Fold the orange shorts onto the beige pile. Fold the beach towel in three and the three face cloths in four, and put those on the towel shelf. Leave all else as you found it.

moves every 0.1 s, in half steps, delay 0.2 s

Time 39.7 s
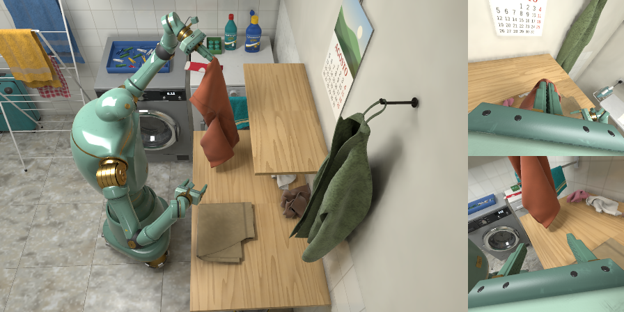C552 R465847481530542586595500467080e400874422 L483729553577539450446499416003e424763616

hold
hold
hold
hold
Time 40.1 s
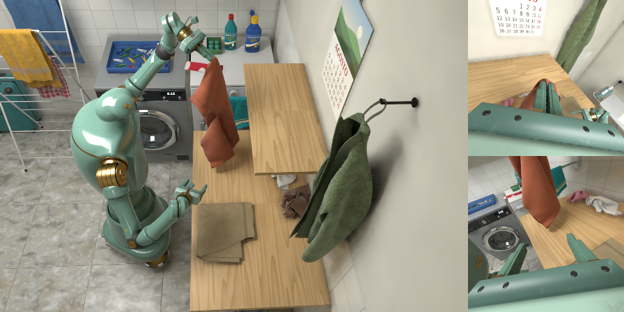C552 R465847481530542586595500467080e400874422 L483729553577539450446499416003e424763616

hold
hold
hold
hold
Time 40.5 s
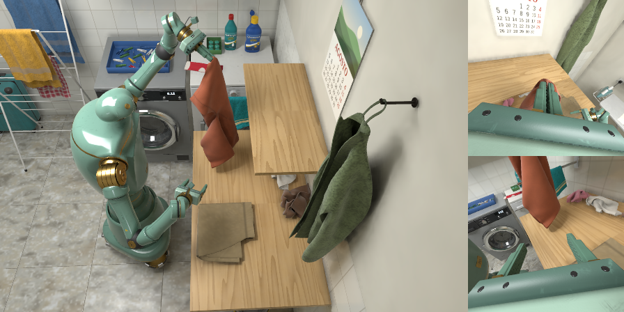C552 R465847481530542586595500467080e400874422 L483729553577539450446499416003e424763616

hold
hold
hold
hold
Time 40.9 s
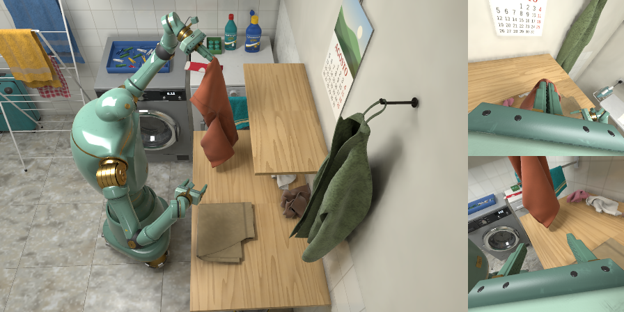C552 R465847481530542586595500467080e400874422 L483729553577539450446499416003e424763616

hold
hold
hold
hold
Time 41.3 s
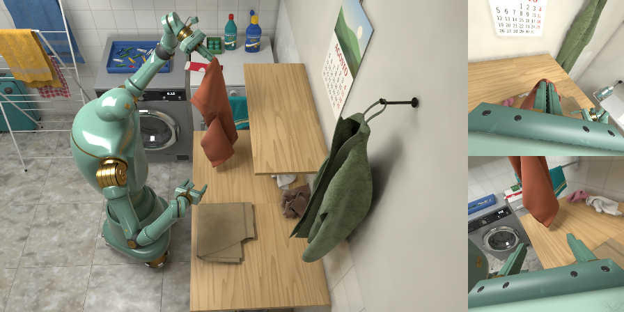C552 R465847481530542586595500467080e400874422 L483729553577539450446499416003e424763616

hold
hold
hold
hold
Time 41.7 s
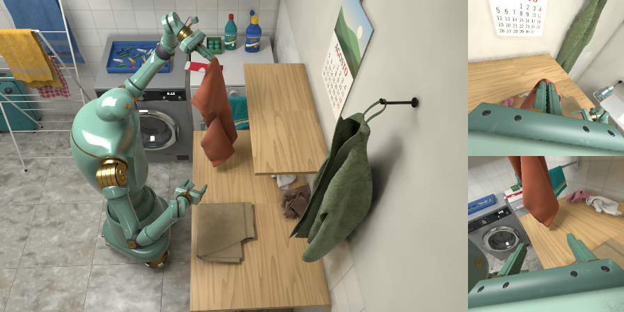C552 R465847481530542586595500467080e400874422 L483729553577539450446499416003e424763616

hold
hold
hold
hold
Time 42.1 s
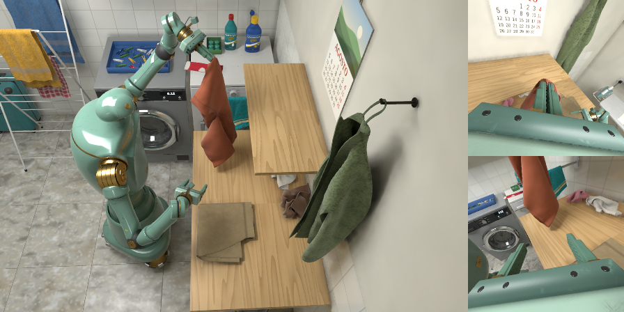C552 R465847481530542586595500467080e400874422 L483729553577539450446499416003e424763616

hold
hold
hold
hold
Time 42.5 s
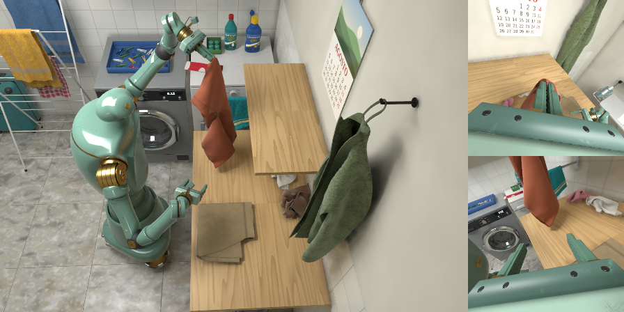C552 R465847481530542586595500467080e400874422 L483729553577539450446499416003e424763616

hold
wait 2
R507528523494500502495
R515558546489502505490e508524540
R517572558485502506500e506530552
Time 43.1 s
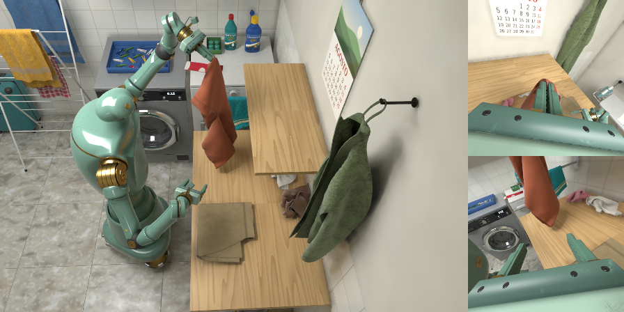C552 R466849482530543585595500467078e400874423 L482729552577539450446499416003e424763616

R515570557484502504495e505526550
R513566553484502504500e505524550 L496498500
R516568554485504506495e505522554
R517570556485504506500e503520555
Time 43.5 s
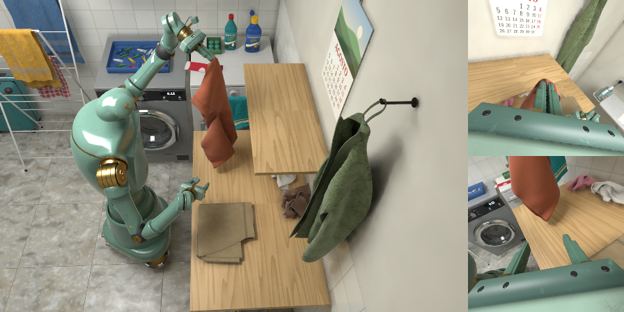C552 R469862493529552580594500467065e401879431 L483729553577539450446499416003e424763616

R513566553486502503500e501518554
R507542534490502502500
hold
hold
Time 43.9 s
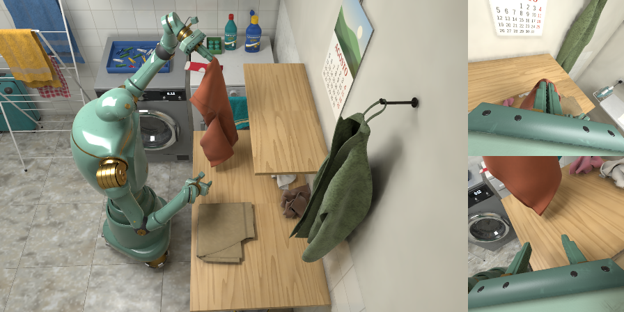C552 R472877504528561574594500465060e402884442 L482729553577539450446499416003e424764617

hold
hold
hold
hold
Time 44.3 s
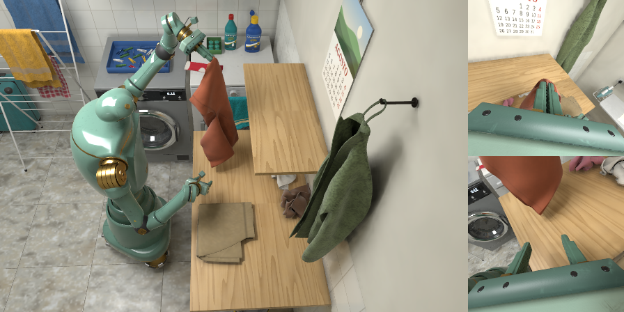C552 R472877504528562574593499464060e402884444 L482729552577539450446499416003e424764617

hold
hold
hold
hold
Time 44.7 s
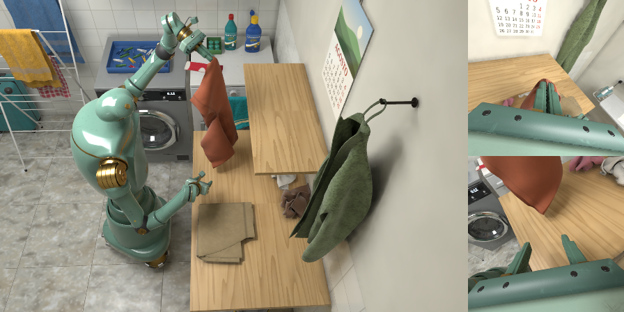C552 R472877504528561574593499464060e402884444 L482729553577539450446499416003e424764617

hold
hold
hold
hold
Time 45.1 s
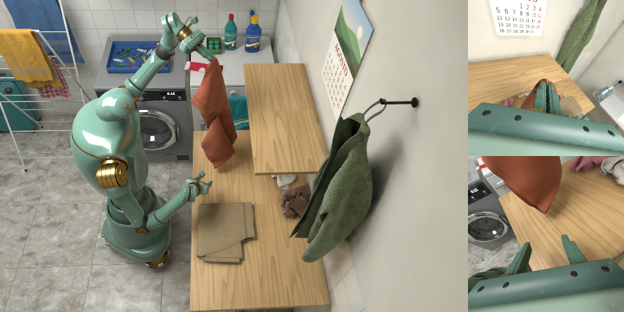C552 R472877504528561574593499464060e402884444 L482729553577539450446499416003e424764617

hold
hold
hold
hold
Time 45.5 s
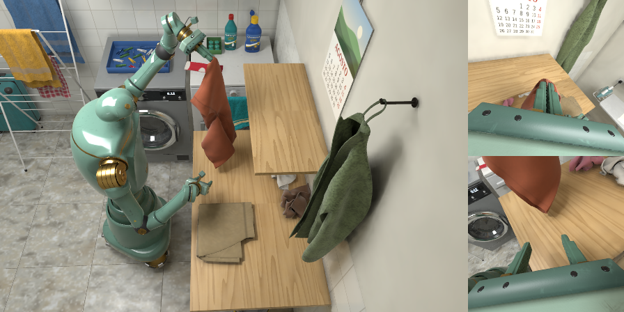C552 R472877504528561574593499464060e402884444 L482729553577539450446499416003e424764617

R503508523502504499505
R506516547504508498510
R507520560504508498500e484518567
R508518557506510498505e482516568
R509516555506510498500e483512563
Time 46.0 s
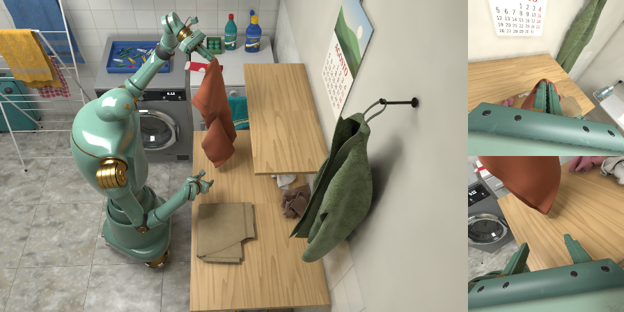C552 R473879509531560574592500462070e400886449 L482729552577539450446499416003e424764617

R511514552504510498500e487508557
R513510549
R516506545
R517502541
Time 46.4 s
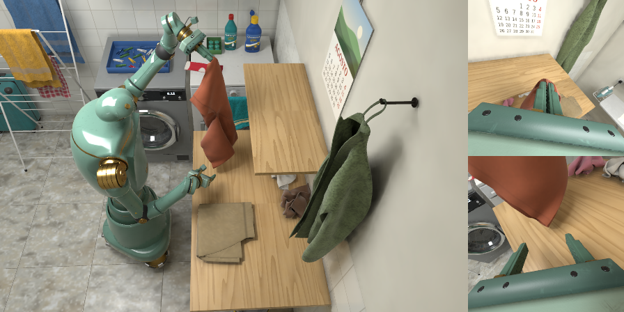C552 R475883521536558573590500456075e397888462 L482729552577539450446499416003e424763617

R516502539
R514504540
R513502536e507496532
R507500523
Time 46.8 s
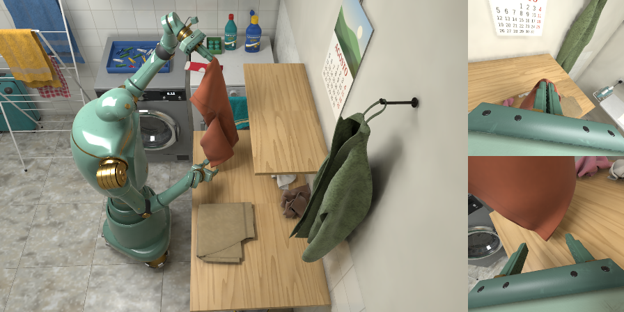C552 R479884530537558573589500455075e400887469 L482729553577539450446499416003e424764617

R503500507
hold
hold
hold
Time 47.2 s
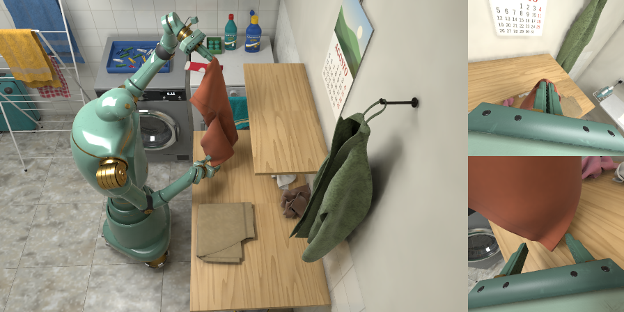C552 R481885535537558573589500455075e401886473 L482729553577539450446499416003e424764617

hold
hold
R497498499
hold
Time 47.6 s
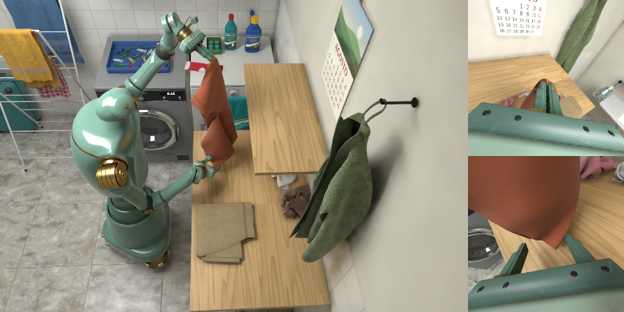C552 R481885535537558573589500455075e401886473 L482729553577539450446499416003e424764617

hold
hold
R506498508500500500475
R509496518499500498460
R506498515499500498467
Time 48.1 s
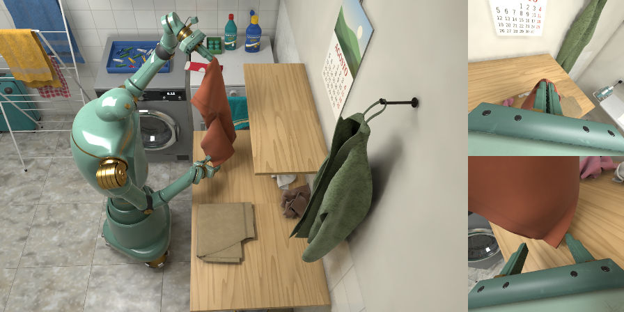C552 R481885535537558573589500455075e402886473 L482729553577539450446499416003e424764617

hold
hold
R499498498502500499490
R500498500500500500490
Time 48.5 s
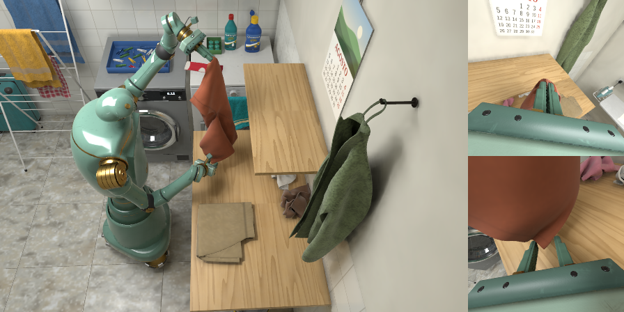C552 R482884538537558573589499455033e402886475 L482729553577539450446499416003e424764617

R500498500500500500490
R498498501500500500490
R497500499500500500504
hold
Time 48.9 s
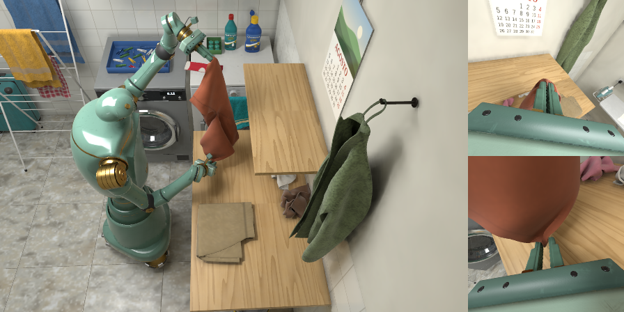C552 R483884538537557573589499455013e403886475 L482729553577539450446499416003e424764617

R500500500500500500491
R500498500500500500491
hold
R497498499500500500495
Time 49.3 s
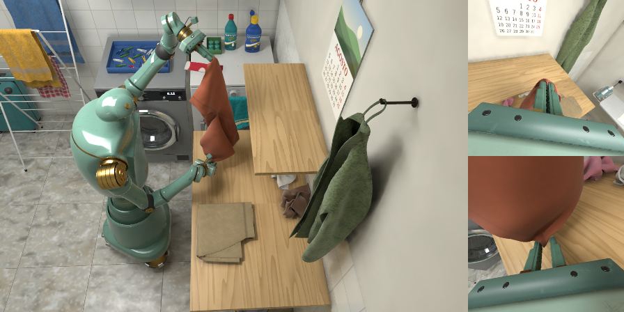C552 R482884538537557573589499455006e403886474 L482729553577539450446499416003e424764617

hold
hold
hold
hold
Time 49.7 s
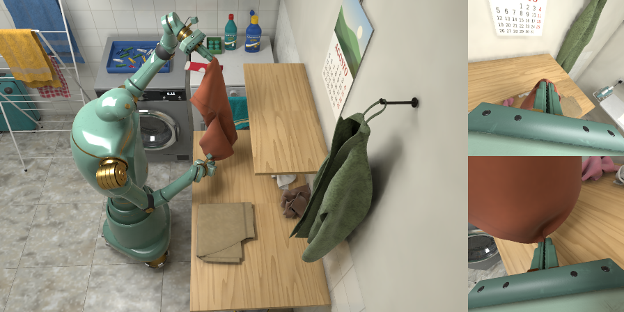C552 R482884538537557573589499455002e403886474 L482729553577539450446499416003e424764617

hold
hold
hold
hold
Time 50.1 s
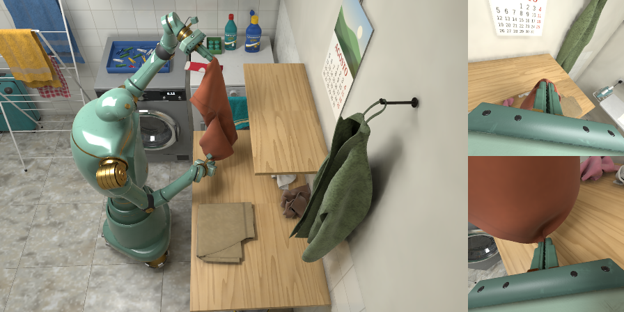C552 R482884538537557573589499455002e403886474 L482729553577539450446499416003e424764617

hold
hold
hold
hold
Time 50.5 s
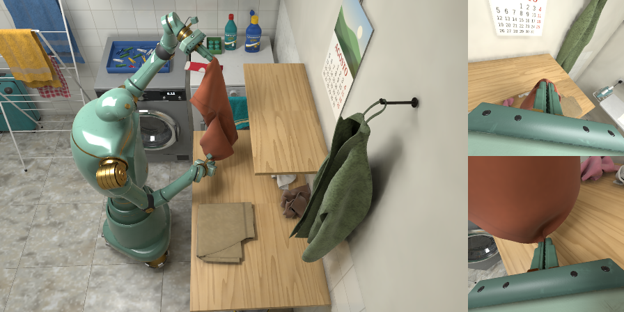C552 R482884538537557573589499455002e403886474 L482729553577539450446499416003e424764617

hold
hold
hold
hold
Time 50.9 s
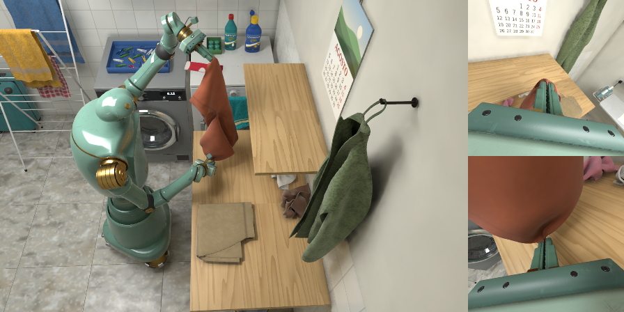C552 R482884538537557573589499455002e403886474 L482729553577539450446499416003e424764617

hold
hold
hold
hold
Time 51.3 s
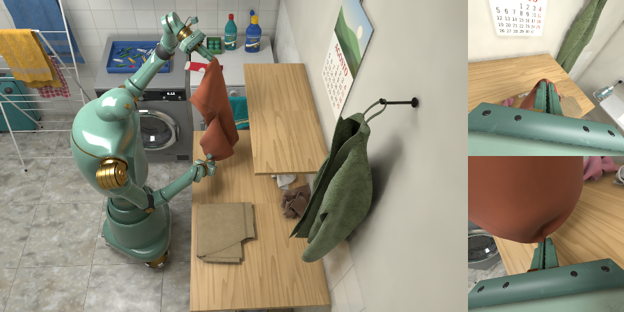C552 R482884538537557573589499455002e403886474 L482729553577539450446499416003e424764617

R501486480 L499500507500500500500
R501474461 L497502514501500502500
R502468452 L499504518502502504500
R503468454e515496474 L499502518
R503468454 L499502518503500501500
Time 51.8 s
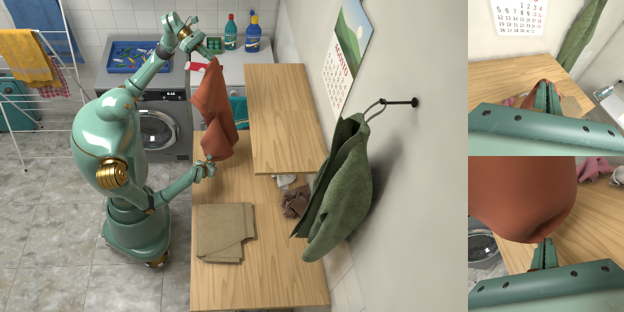C552 R483882533537557573589499455002e404886472 L482729554577540450446499416003e424764617

R500470457 L496502517503500503500
R499468455 L496502517
R501464454 L498504516501502502500
R504458451500502500500e523488462 L498508522502502504500
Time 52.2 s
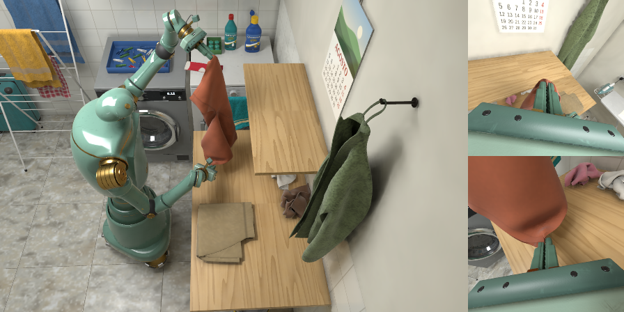C552 R483875524537557573589499455002e407885465 L482730558575543450445500417003e423764619

R502452447e525484460 L499512529502502504500
R501450445500504500500 L498514531503502501500
R502448447500504500500 L496514532503504501500
R503448449500504500500 L496514532502504504500
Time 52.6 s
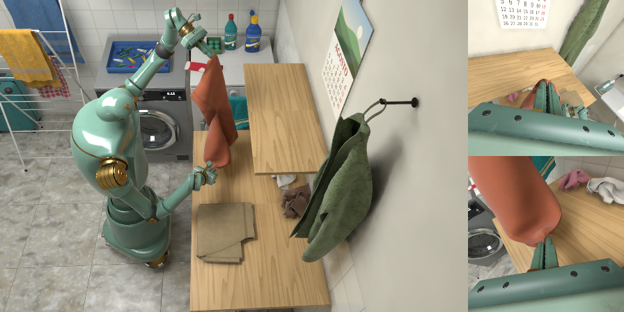C552 R484867513538557573589499454002e412882457 L482732563573545449444499417003e422766622

R505448450500504500500 L498514531
R505448450e527470454 L498514531501502502500
R505446448502504499500e525468455 L496514532503504501500
R504448451e521466452 L498514531503504503500
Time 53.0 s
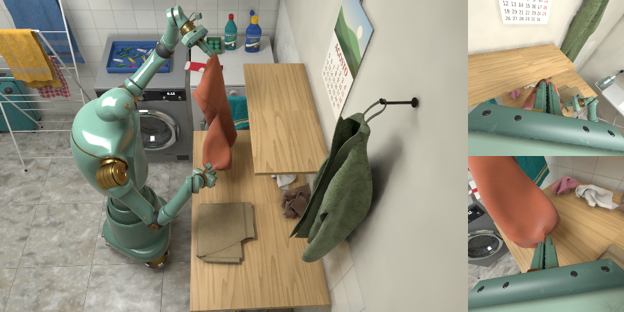C552 R485856502540558571587499451002e418877445 L482736569571547448442499419003e422769626

R503448449500504500500e519462451 L498514531
R504450451500504500500e516462455 L497512529501502502500
R504448451500504500500e516458455 L497514529502504504500
R502440458499504503500e522450454 L497520523504504505500
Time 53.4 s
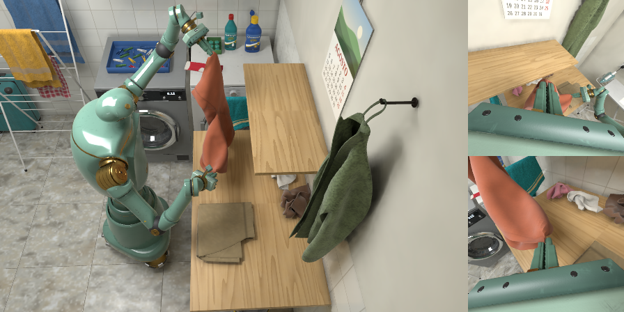C552 R486843490543557570586499449002e423867433 L481740577569549447440499420003e420773632

R503432464497504503500 L498524516504502505500
R500428470496504502500 L498526512504502505500
R499426470496504502500 L496526510504502505500
R498424468497504503500e522426463 L496526510504502505500
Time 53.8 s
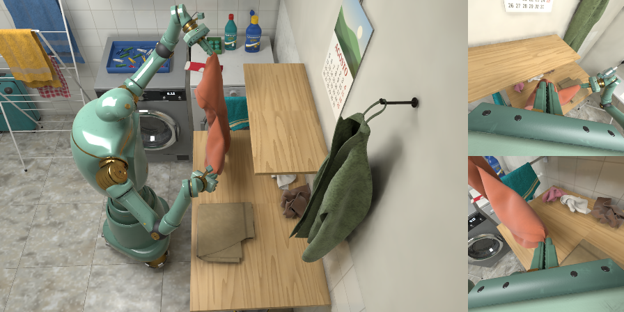C552 R487832482543559568585500447002e427858425 L481744581567552447438499422003e420775634

R500424468497504503500e520424470 L497524510504502505500
R500424470496504502500e517424473 L497526510504504505500
R500424468496504502500e514424475 L497528510504504505500
R500426468496504502500e511424480 L498528512504502505500
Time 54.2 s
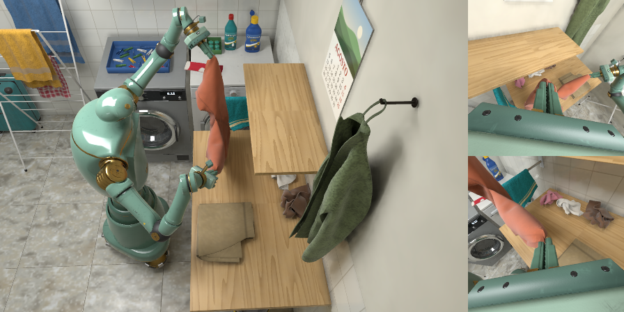C552 R487817476544562566583500444002e432843417 L481749583564556447437499423003e419777636

R502426469496504502500e509426485 L497526510504502505500
R502426469496504502500e510424492 L496526510505502507500
R500428470496504502500e506426493 L496528512505502507500
R500424470496506502500e506424498 L496528512504502505500
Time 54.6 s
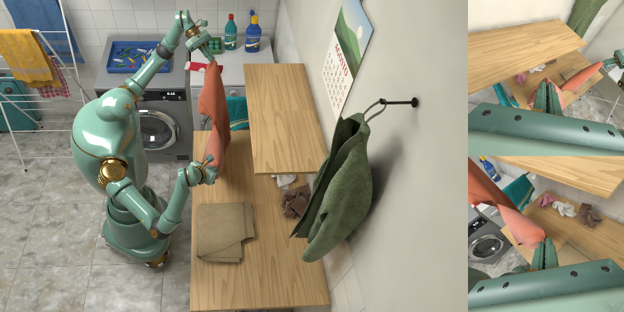C552 R488801469544564562582500442002e434827412 L481756585560560448435499424003e419780638

R500424470496506502500 L496526510504504505500
R500424470496504502500 L496524512504504505500
R502424467496504502500 L498526512506502504500
R500426470496506502500 L500526511504502505500
